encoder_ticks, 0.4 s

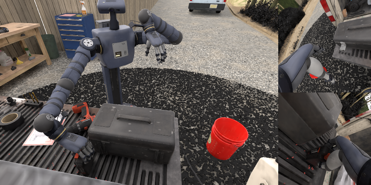R joints 55 45 -17 43 77 -77 -79, 650 -506 87, 22 -6 -97, 61 79 9, 44, tips 15 15 124, 21 75 125, 4 74 126, -12 74 122, -28 77 109. L joints 99 15 -60 103 66 -115 75, 491 8 374, 0 0 -100, -100 0 0, 96, tips 15 12 123, 21 -106 124, 4 -106 125, -13 -107 122, -28 -104 102. Torso joints 655. Camera 1073 -500 702, -65 46 -60, 58 82 0
2675,2564,1853,2541,2930,1167,1148,44,15,15,124,21,75,125,4,74,126,-12,74,122,-28,77,109,3172,2217,1363,3216,2796,738,2902,96,15,12,123,21,-106,124,4,-106,125,-13,-107,122,-28,-104,102,655

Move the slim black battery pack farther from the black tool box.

2674,2565,1853,2541,2930,1167,1148,26,17,49,115,21,57,121,4,65,122,-12,70,121,-28,74,109,3172,2217,1363,3216,2796,738,2902,96,15,12,123,21,-106,124,4,-106,125,-13,-107,122,-28,-104,102,655
